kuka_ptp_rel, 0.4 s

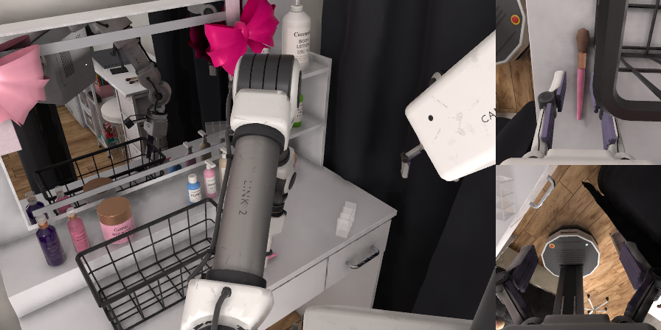R joints 131 -16 65 12 -65 8, 661 -97 199, 0 0 -100, 0 -100 0, 96. L joints 127 -1 101 -17 -39 -30, 517 284 34, -19 19 -96, 71 71 0, 30. Torso joints 601. Camera -178 168 743, 83 15 -54, 16 -99 -3

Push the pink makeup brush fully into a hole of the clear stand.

R: PTP_REL {A1 -0.03, A2 -0.01, A3 -0.06, A4 -0.01, A5 -0.03, A6 0.02}
L: PTP_REL {A1 -0.27, A2 0.34, A3 0.28, A4 -0.60, A5 0.50, A6 0.34}
